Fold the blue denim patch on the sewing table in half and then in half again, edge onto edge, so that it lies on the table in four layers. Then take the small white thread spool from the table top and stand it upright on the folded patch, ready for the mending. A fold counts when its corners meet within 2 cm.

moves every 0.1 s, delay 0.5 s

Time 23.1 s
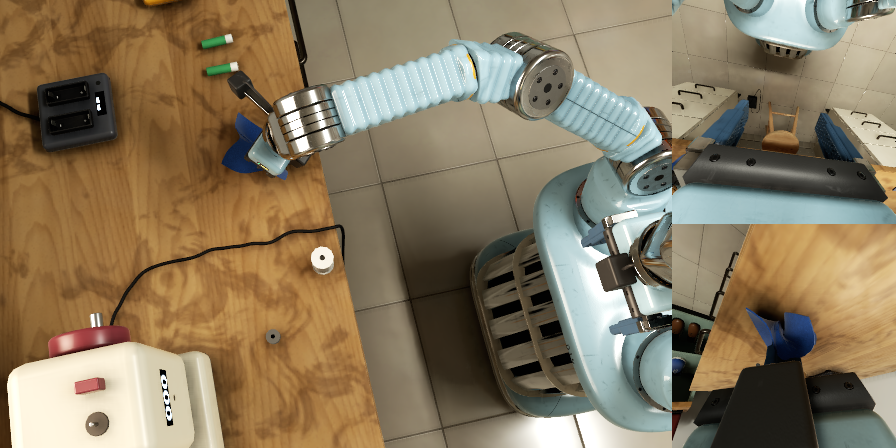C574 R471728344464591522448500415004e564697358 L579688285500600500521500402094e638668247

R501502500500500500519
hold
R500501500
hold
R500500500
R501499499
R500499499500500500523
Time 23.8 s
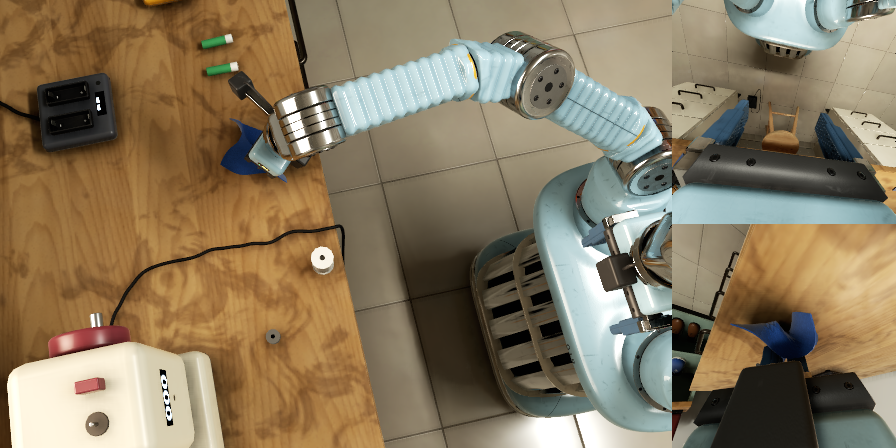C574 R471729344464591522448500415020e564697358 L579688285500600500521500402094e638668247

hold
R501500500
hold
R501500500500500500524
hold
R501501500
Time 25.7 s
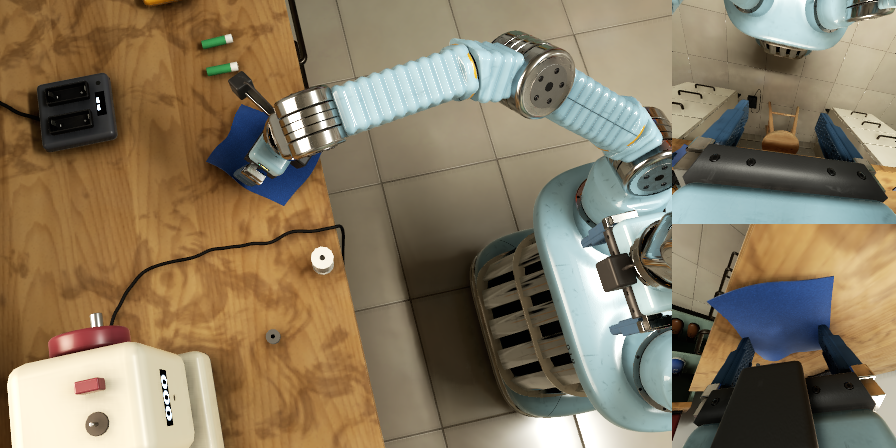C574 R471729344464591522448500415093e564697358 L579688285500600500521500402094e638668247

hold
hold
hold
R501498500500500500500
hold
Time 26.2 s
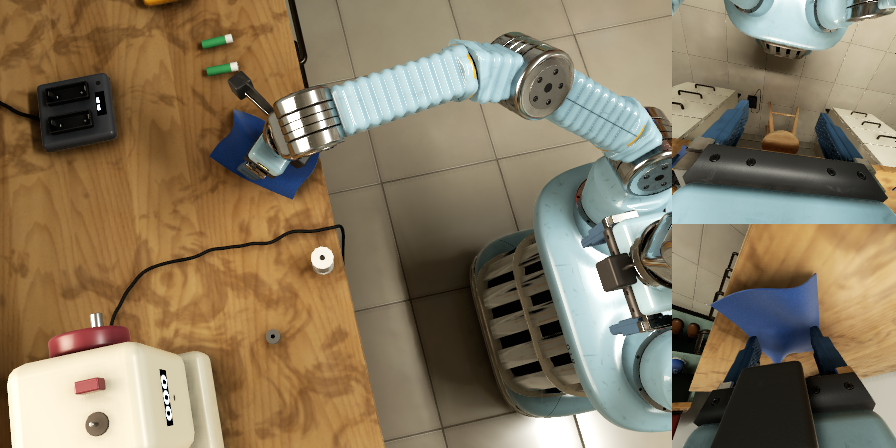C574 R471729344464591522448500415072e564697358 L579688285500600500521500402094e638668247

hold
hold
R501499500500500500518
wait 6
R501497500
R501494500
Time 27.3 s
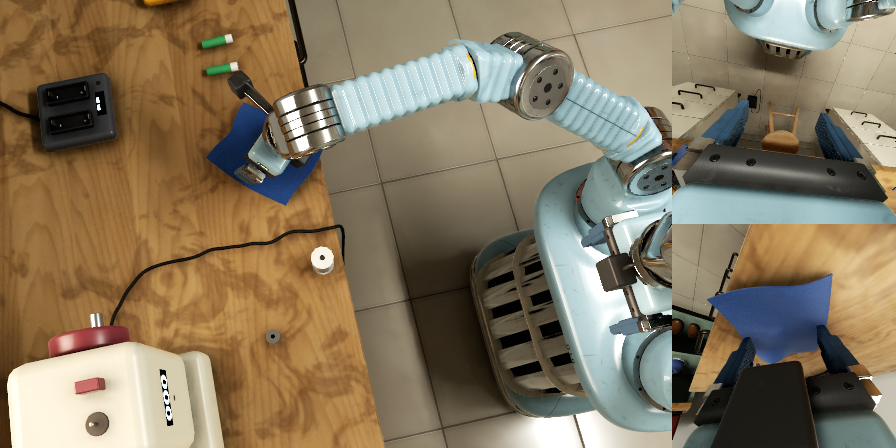C574 R471729344464591522448500415089e564697358 L579688285500600500521500402094e638668247

R500490500
R501487500
R501489500
hold
hold
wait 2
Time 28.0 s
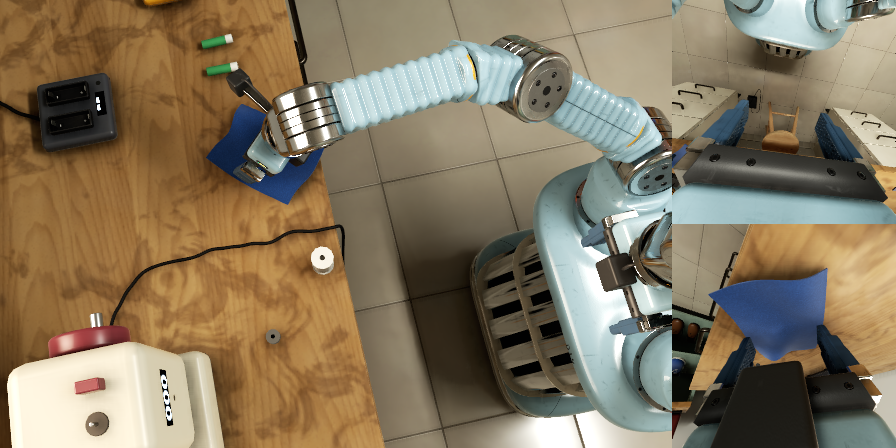C574 R470727344464591521448500414089e563698357 L579688285500600500521500402094e638668247

R500495499501494501486
R499492498501487501500
R498490496501478502500
R498492495500472503500
R498496494500467503500
R498499494500467503500
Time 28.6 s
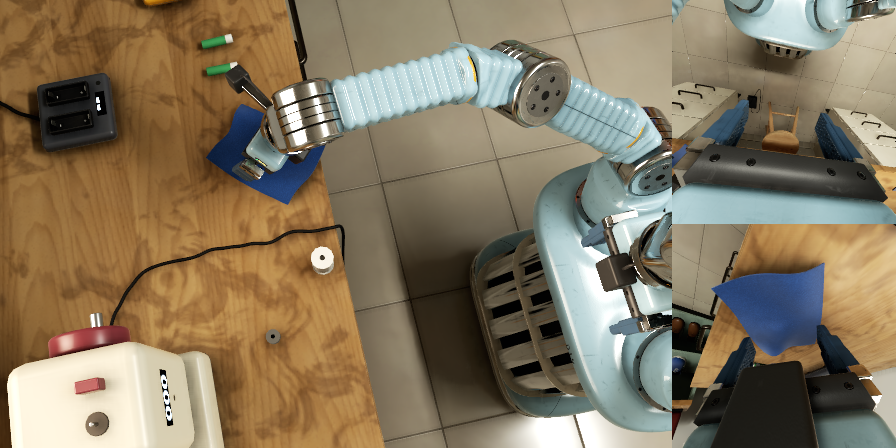C574 R470725344464591522448500414089e563698356 L579688285500600500521500402094e638668247

R498503494500469502500
R498507495500473502500
R499509496500481502500
R500508497499488502500
R501504498499494501500
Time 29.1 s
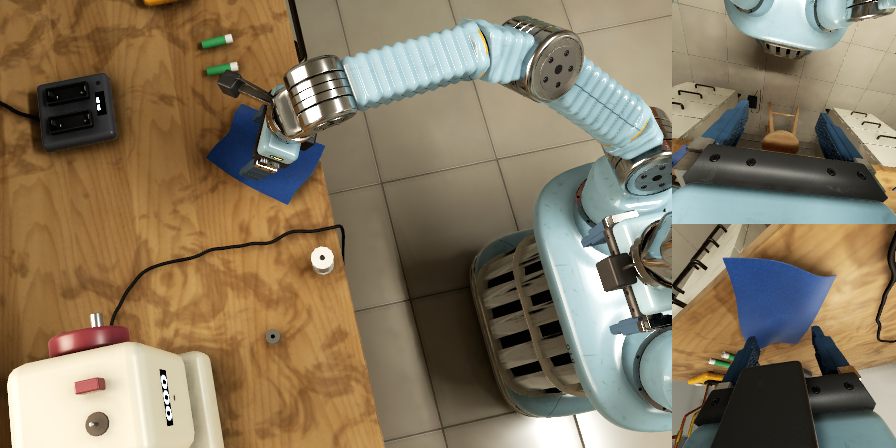C574 R469722342456589506486500401075e566695363 L579688285500600500521500402094e638668247

hold
hold
R501499500
hold
R501500500
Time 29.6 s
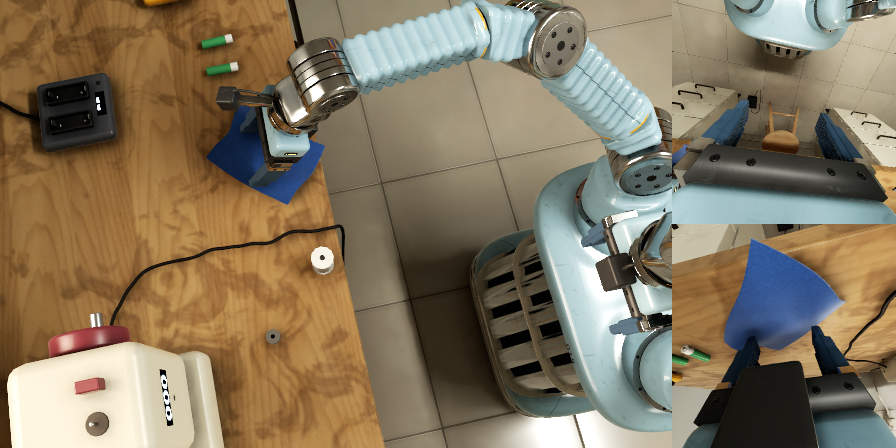C574 R468726340453588492519501402075e568695371 L579688285500600500521500402094e638668247

R501502500
R501504500
R501505500
R501505499
R501498500
hold
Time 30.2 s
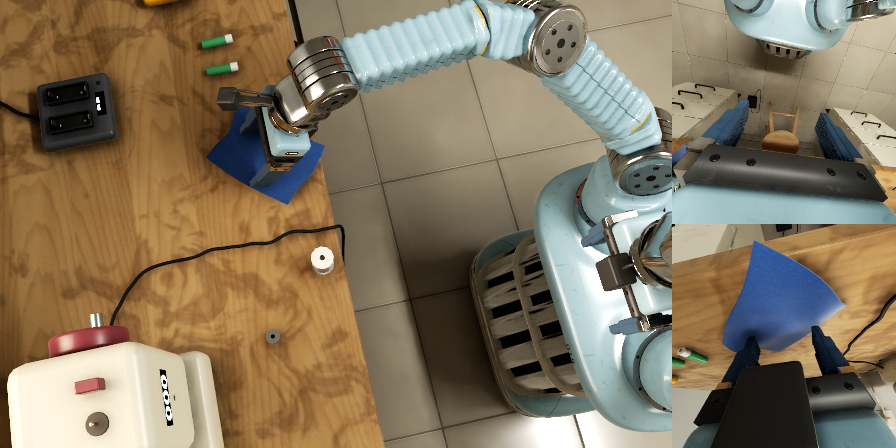C574 R468727340453588490521500402075e569695372 L579688285500600500521500402094e638668247

hold
R501498499
hold
hold
hold
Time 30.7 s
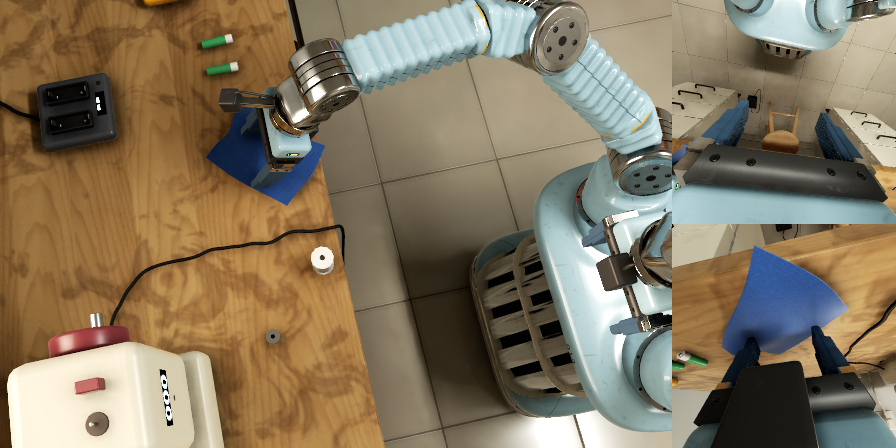C574 R468728340453588490521500402075e569695373 L579688285500600500521500402094e638668247

hold
R501499500501505500500
R502500501501511500500
R503500502500517500500
R504500504500519500500
R504499505500521500500
R506499506501521500500
R507500506501521500500
R508500506501521500500
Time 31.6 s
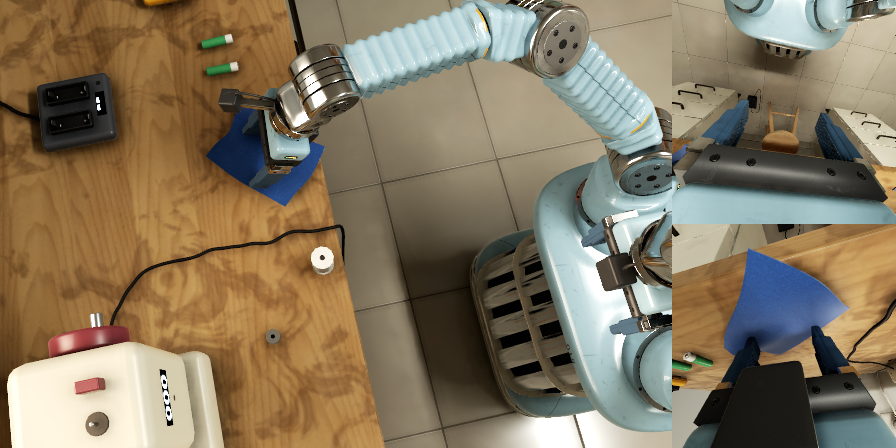C574 R468728340453588494513500401075e569694371 L579688285500600500521500402094e638668247

R508500507500521500500
R509500508500521500500
R510500508500521500500
R511500507501521499500
R512500507501521499500
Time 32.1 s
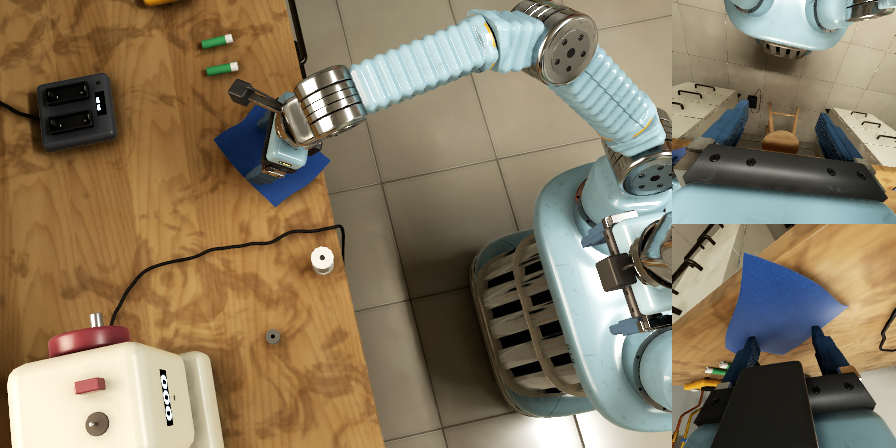C574 R471728343453588510480500402075e570692368 L579688285500600500521500402094e638668247

R512500508500520499500
R512500508500515500500
R512500508500509500500
R509500505
hold
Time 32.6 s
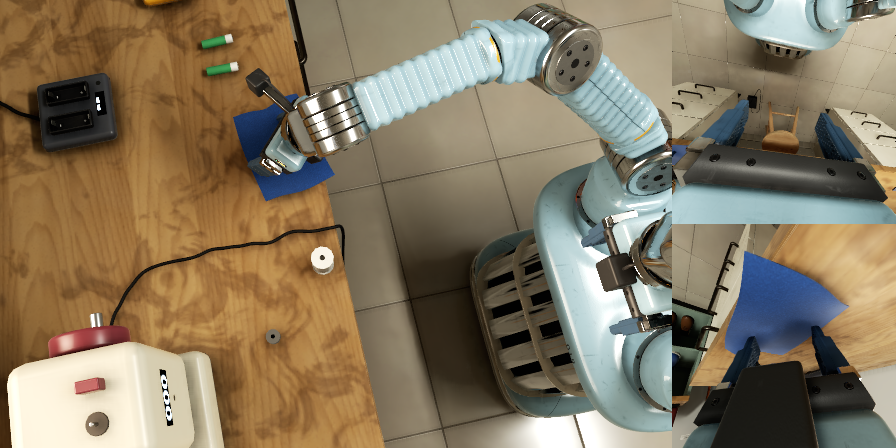C574 R475728346459588525449500414075e571691364 L579688285500600500521500402094e638668247

R502500501
hold
hold
R502500500500499499500 L490504504496505504500
R503500500500498499500 L478509509491510508500
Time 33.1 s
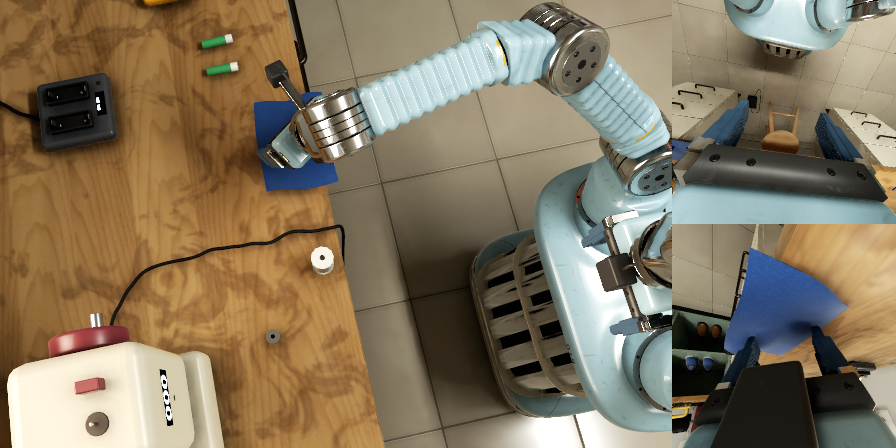C574 R479728349464588531434500424075e573689363 L579688285500600500521500402094e638668247

R503499500 L466517517486516513500
R502497500500498500500 L459521521483520517500
R501493500 L456524525482522519500
R502488500499499501500 L456525527481522519460
R505483500494500505500 L457526529481523519460
R508480502487500511474 L458526530481523519461
R512478506481501516500 L460526531482523520500
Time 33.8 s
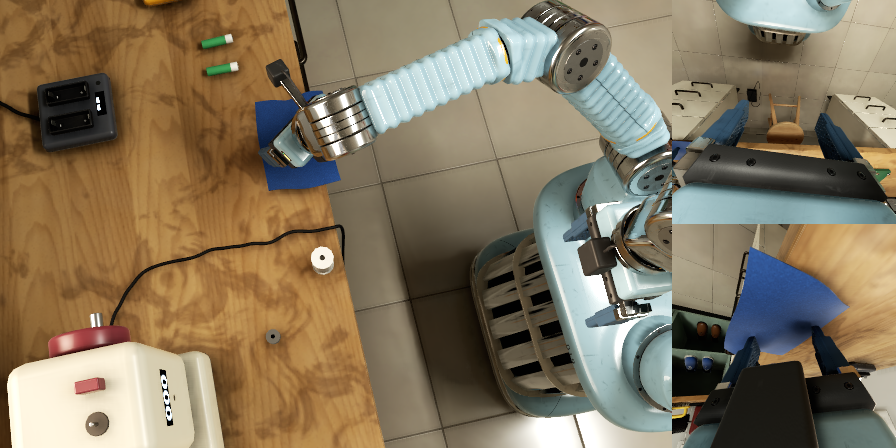C574 R480728349464588531435500424075e573689364 L572692288491599491511492401094e636669252

R516478509478501518500 L461526532482523520500
R520481510477500519500 L462526532482523520500
R523484512476500519500 L462525532481523519500
R524488512476500519500 L464523531481523519500
R524491513476500519500 L465523530481523519500
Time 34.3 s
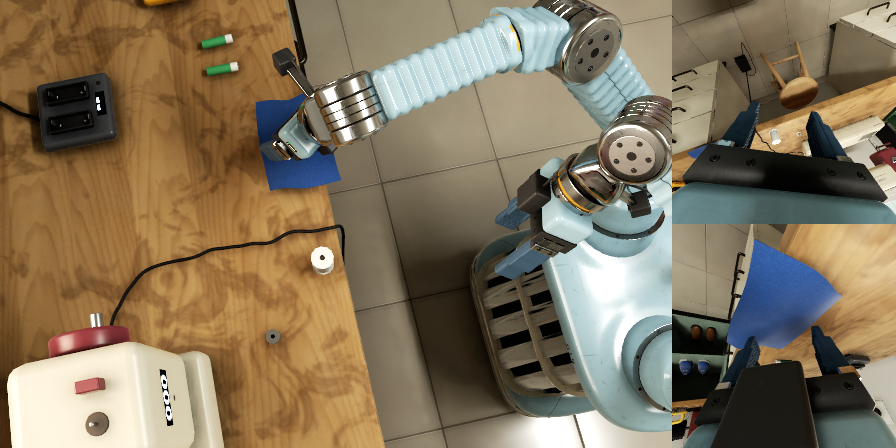C574 R481724350458588524436491423075e578685367 L551705301457586472483462409060e633670262

R522496512477500519500 L467521529482522519500
R519499513478500518500 L470518526483521518500
R514501511483501514500 L477513520487517514500
R509501508489501510500 L486508513491512509500
R506501504493500506500 L491504508495508506500e500504510
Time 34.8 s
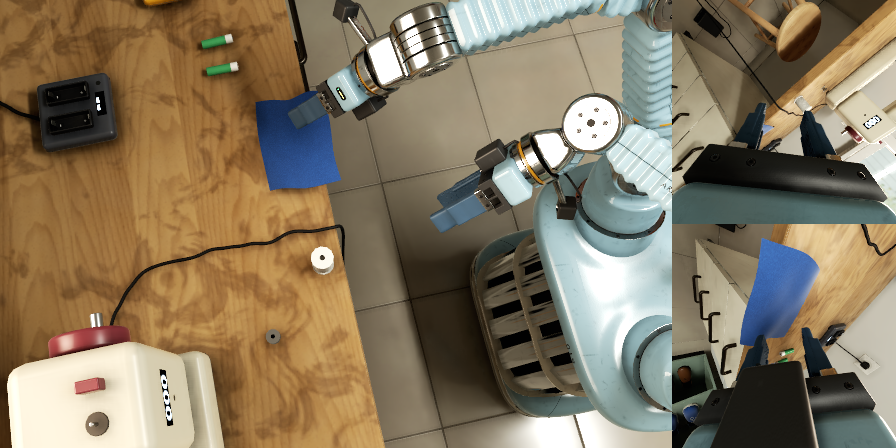C574 R488717354435576498444451434049e606675379 L535716314427562471471433431050e631672273

R504501502494500505500 L492502505496507505500
R504501502494500505500 L492502505496506505500
R505500502494500505500e505506518 L493502505495506505500
R506498504494500506500e506510525 L494503506495506505500
R505500503494500505500e504514531 L494502506495506505500
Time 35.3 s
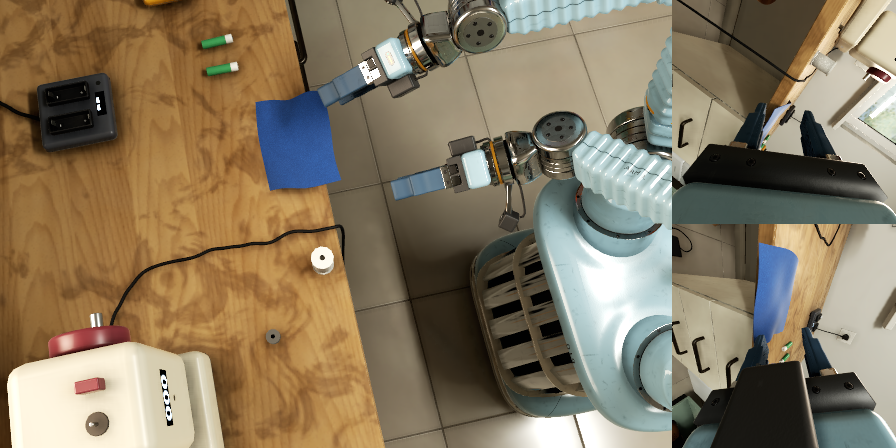C574 R497716360417550476463418457049e625672380 L521725327406532486475411462050e629676283

R504503503494501505500 L492502505495506505500
R503506502493500506500 L490501505494507506500
R503507501492500506500 L490502505494508507500
R502509500491500506500 L491502506494508507500
R502508500492500507500 L491502505494508506500
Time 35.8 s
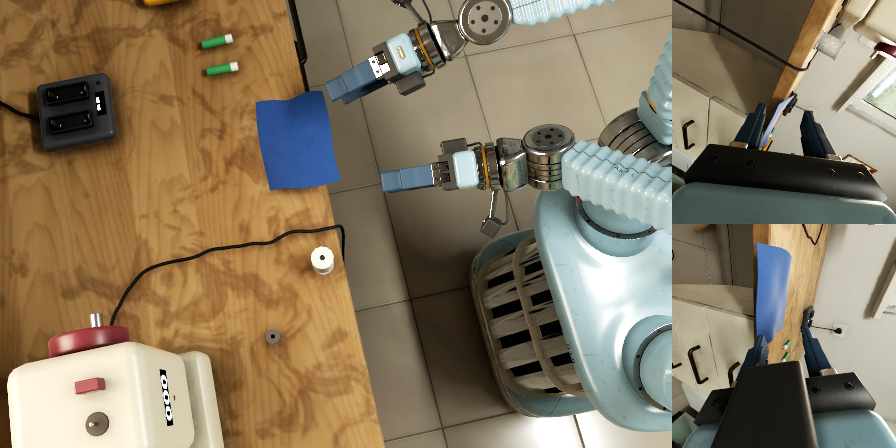C574 R499717361413541472470412464049e628674387 L517727330403525492478407471050e628677287

R502510501491500508500e489545546 L490501506493508507500
R500514501488500510500e482560551 L487501507491510509500
R497518500485500512500e476572550 L486501506490511510500
R495519498486500511500e474571541 L487501505492510508500
R496515497490500509500e479555525 L492500503494508506500
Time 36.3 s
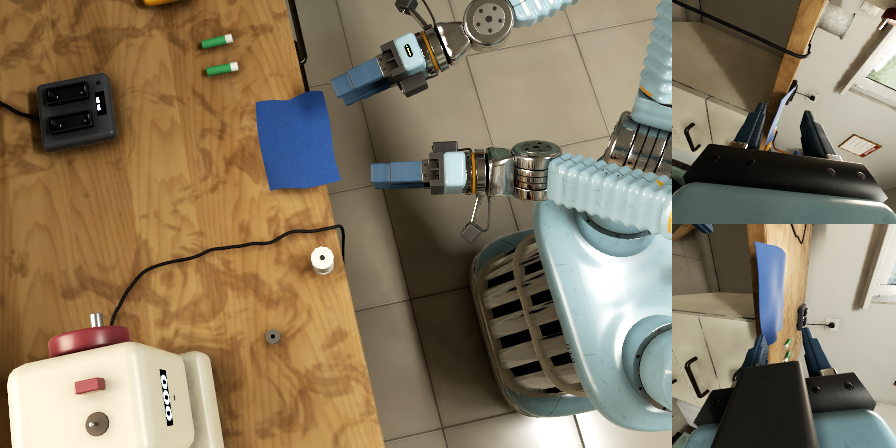C574 R500720363409529469478406475049e627686407 L513729333401515502485403482050e626679290

R499507497495500505500 L496497501
R501501499498500502500 L500498499499502502500
R501498500 L501497500
hold
hold
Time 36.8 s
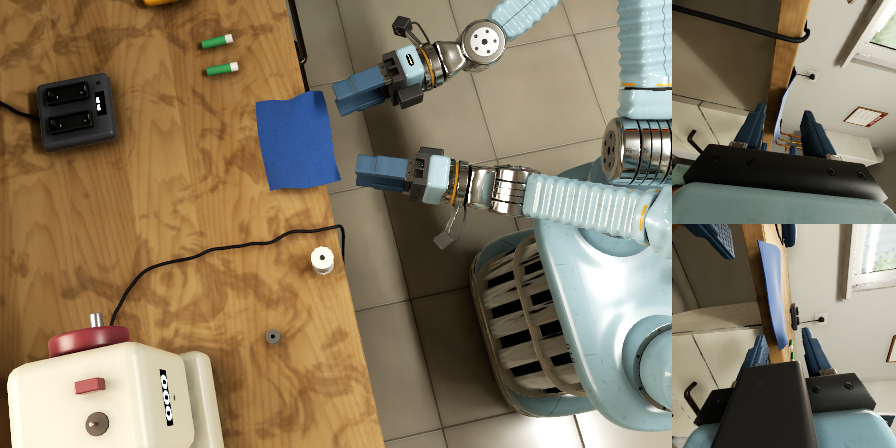C574 R499727363406509466493400493049e619714429 L507730336401504515496400496050e619682291

hold
hold
L502497499
hold
hold
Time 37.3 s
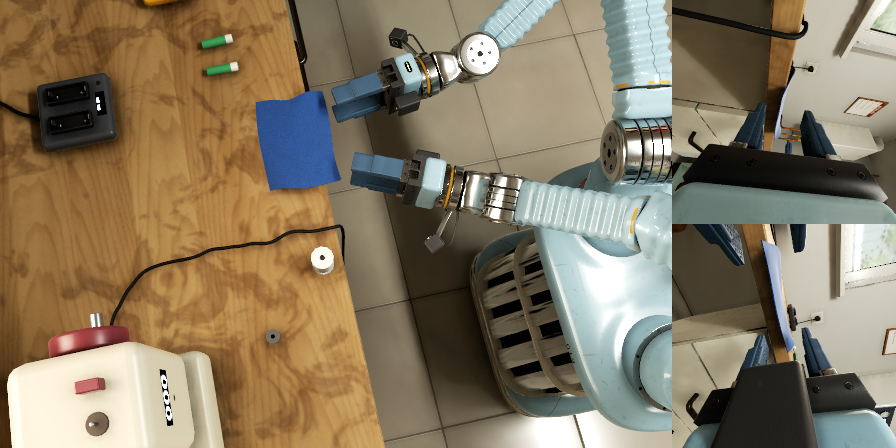C574 R498731363406501466499400500049e616722432 L505730337402500521500400500050e618683290

R501498499
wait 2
R496498498 L495498500
R489497496e489494496 L488498501
R484497495e484491493 L482499502
R483496495500500501500e484488491 L481499502
R487497496e487491492 L485499502
R491497497e491493494 L489499501
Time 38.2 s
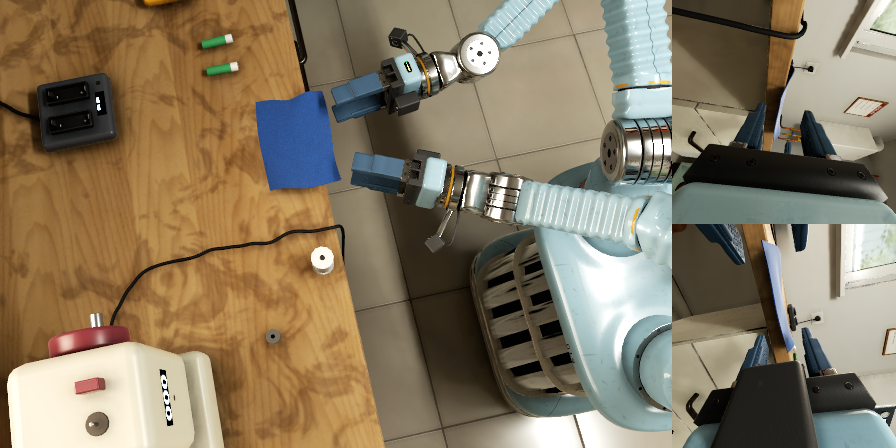C574 R498731363406501466499400500049e616721432 L505730337402500521500400500050e618682290

R496498498e495496497 L494498500
Re498498499
R501498499 L501498500
R501498499500500500460 L502499500500500500460
R501498499500500500460 L502498500500500500460
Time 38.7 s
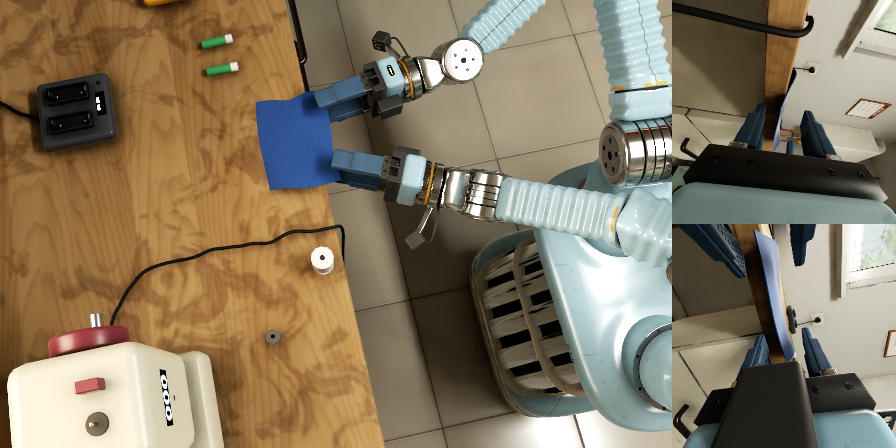C574 R492730361406500465500400500049e610718429 L498730338402500521500400500050e613686292

R501498499500500500460 L501498500500500500460
R501498500500500500470 L501498499500500500470
hold
hold
hold
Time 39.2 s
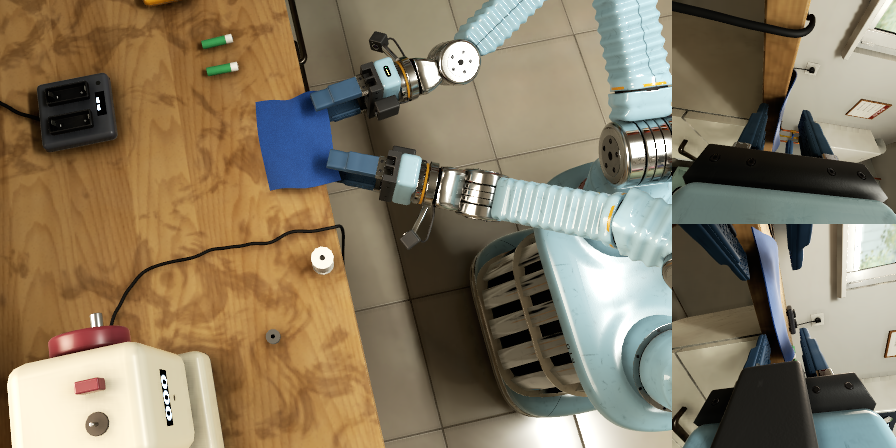C574 R490730361406500466500400500037e609716428 L496730338402500521500400500037e612686292

R501498499
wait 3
R501493500501500498500 L501493500501500497500
R501487501502500494500e510468485 L501488500501500494500
R502481501503500489500e517445470 L502481499503500489500e513490495
R503480500504500485500 L502480499503500485500
R503482499504500485500 L503481499504500484500
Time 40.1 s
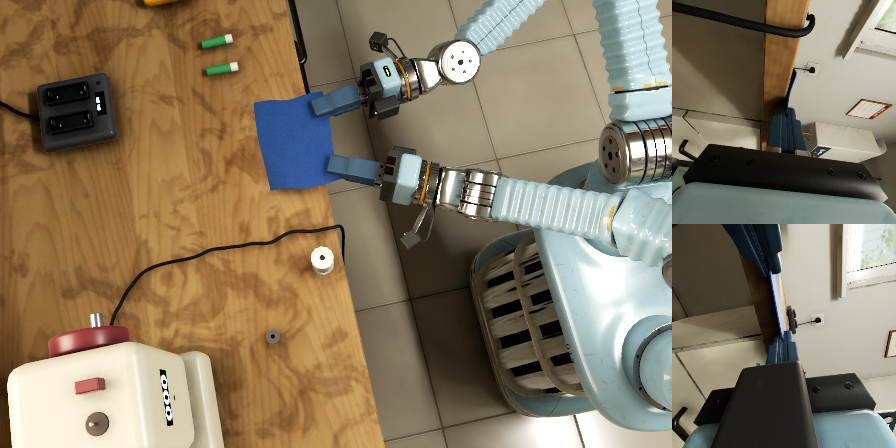C574 R490730361406500465500400500002e609716428 L496730338402500521500400500002e612686292

R502485500503501487500 L503485499503500486500
R502488500503501488500 L503489499503499488500
R502488500502500489500 L502488500502499489500e514503516
R502489500502500490500 L503487500503500491500e506500504
R502490500502500491500 L502490501503501491500e494495486
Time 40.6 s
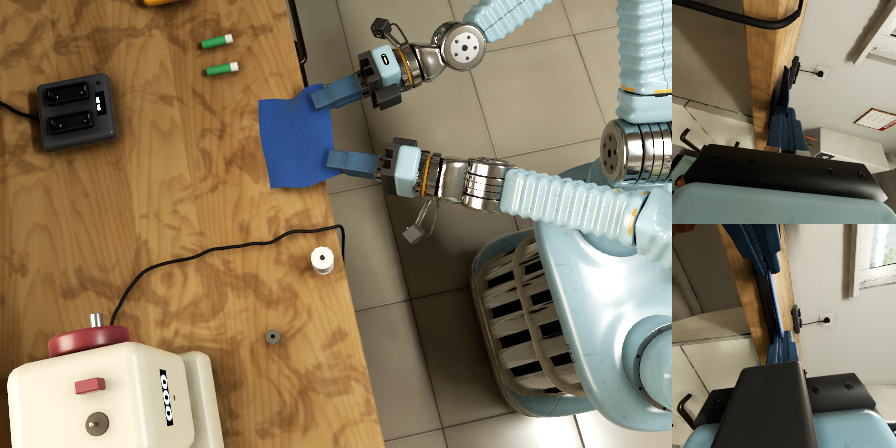C574 R491725361407512465488401497002e614700419 L496725338403512521488401498002e616683290

R503492499503500491500 L503493500502501491500
R503492499503500491500 L503492500502500491500
R503491500502500491500 L504491499502500491500
R504488500503500487500 L504488500503500487500
R506485500504500482500 L505484500504500482500
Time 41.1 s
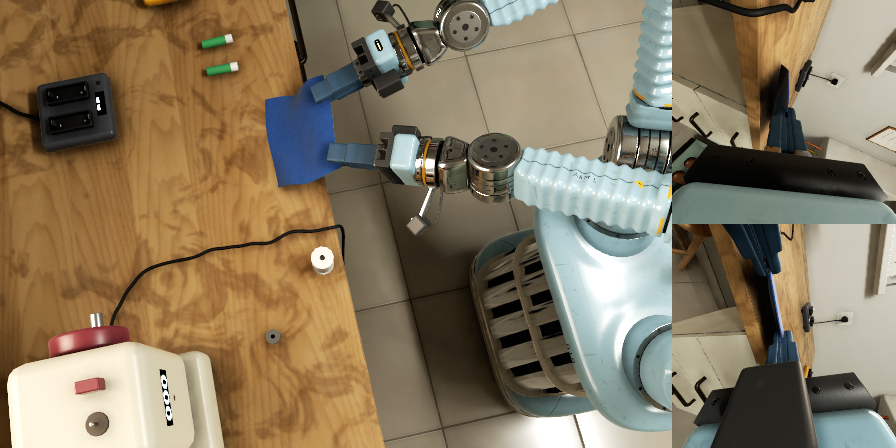C574 R491720361411532466469405494002e619683402 L497719338407530521468405493002e623682294

R508484500506500478500 L507481500505500478500
R509483501506500477500 L509482500506501477500
R510484502505500478500 L510484501505501478500
R510485502504500481500 L510486501505501481500
R510488502504500484500 L509489502504500484500
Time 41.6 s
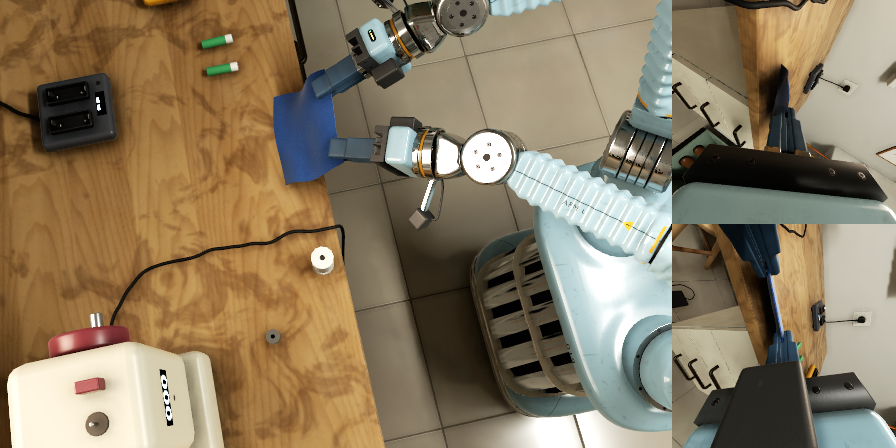C574 R492715362419549468452413490002e619676390 L498715339414545523452413489002e614680280

R508490501503500488500 L507492501503500488500
R506494500502500493500 L505495500501500493500
R503496500501500497500 L503497499
L502498500500500499500
hold
